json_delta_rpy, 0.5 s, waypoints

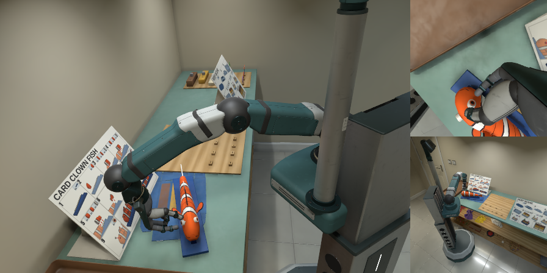R 184 512 945, -29 -84 -45, 19 41 -89, 16, tips 15 25 124, 16 69 125, 6 43 73. Base. Camera -453 681 1637, 77 -36 -52, -47 -88 -9

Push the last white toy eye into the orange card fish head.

{"arm": {"position": {"x": 1.1, "y": 5.4, "z": 5.0}, "rotation": {"roll": 0.0, "pitch": 0.1, "yaw": 0.0}, "grip": 0.16, "thumb": {"thumb_x": 0.2, "thumb_y": 0.2, "thumb_z": 0.1}, "index": {"index_x": 0.0, "index_y": -0.2, "index_z": 0.0}, "middle": {"middle_x": -0.1, "middle_y": -0.1, "middle_z": 0.1}}}
